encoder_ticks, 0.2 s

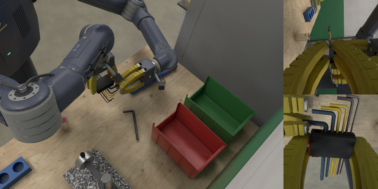R joints 111 14 -108 120 -101 83 -72, 424 9 1073, 1 0 -100, -51 -86 0, 72. L joints 53 33 -61 91 -58 87 -19, 488 16 1073, -51 -86 0, -1 0 100, 4. Camera 729 -487 1929, -15 51 -85, 93 37 6
3315,2208,823,3416,895,2988,1225,72,2653,2426,1353,3081,1393,3033,1831,4

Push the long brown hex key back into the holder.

3316,2208,823,3415,895,2988,1223,62,2654,2423,1353,3078,1392,3032,1832,0
